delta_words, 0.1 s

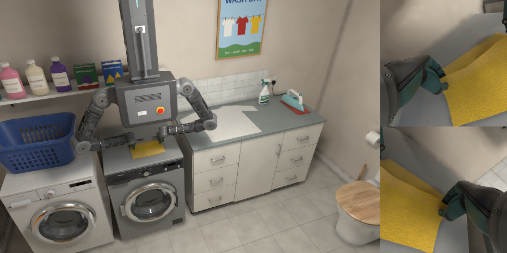R -256 1273 1654, -2 99 10, -32 -11 94, 4, tips 17 39 122, 21 58 125, 4 59 125, -13 54 122. L -457 1274 1585, -3 100 9, 32 10 -94, 5, tips 16 -40 122, 20 -60 125, 4 -59 124, -13 -57 122. Base. Camera 2166, -1 56 83, 100 1 0

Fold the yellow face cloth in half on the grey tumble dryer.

R up 14 away 1 tipaway 0 close 4t500507498i500492498m500497499r500499500 L left 1 up 14 tipaway 0 close 5t500494498i500505498m500501499r500501500 B500500500
